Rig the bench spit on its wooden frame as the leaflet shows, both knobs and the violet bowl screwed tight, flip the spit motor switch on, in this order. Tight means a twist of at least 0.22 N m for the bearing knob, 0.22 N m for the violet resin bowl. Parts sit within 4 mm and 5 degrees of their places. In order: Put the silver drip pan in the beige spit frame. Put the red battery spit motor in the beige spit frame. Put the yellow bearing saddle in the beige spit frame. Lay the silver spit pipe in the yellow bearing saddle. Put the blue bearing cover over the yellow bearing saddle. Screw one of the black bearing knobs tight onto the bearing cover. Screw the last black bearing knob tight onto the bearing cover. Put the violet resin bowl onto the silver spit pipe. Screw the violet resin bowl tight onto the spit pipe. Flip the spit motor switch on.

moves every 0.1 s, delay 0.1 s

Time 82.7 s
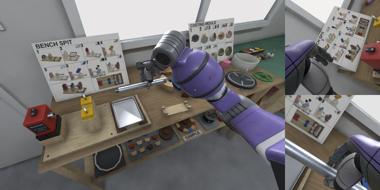C546 R504578349498600499468500595019t515529624i524562625m506562625r490542556e574570301 L385557300477591535465525410089t515505624i521402626m504401625r487401622e381529189 E478545

R460482489500499501500
R461482487
R460483485500499502500e466488513
R460484484e473478515
R462486482499499501500e479471516
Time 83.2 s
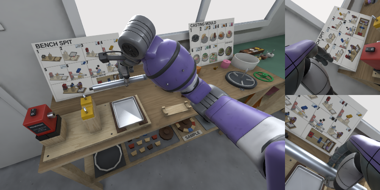C546 R480569341497600499467500594019t515529624i524562625m506562625r490542556e552563311 L385557300477591535465525410089t515505624i521402626m504401625r487401622e381529189 E478545

R462487481e479468515
R462492479500499501500e479470512
R462497478500498502500e479472509
R468510479e482484504
R474521482e484501498
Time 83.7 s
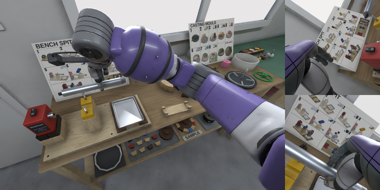C546 R460567331496600499465500594019t515529624i524562625m506562625r490542556e540549317 L385557300477591535465526410089t515505624i521402626m504401625r487401622e381529189 E478545

R484526488e491512495
R492525494e498513495
R498515498
R500504500
hold
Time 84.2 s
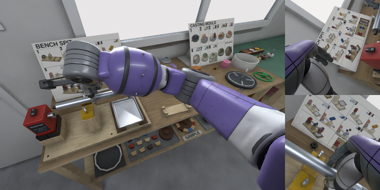C546 R455577327495600499464500593019t515529624i524562625m506562625r490542556e538554315 L385557300477591535464526410089t515505624i521402626m504401625r487401622e381529189 E478545

hold
R499504501498499500500
R499510502496498499500
R499512502497498498500t503533486i497481493r500501500
R499510502498499499500
R499509500
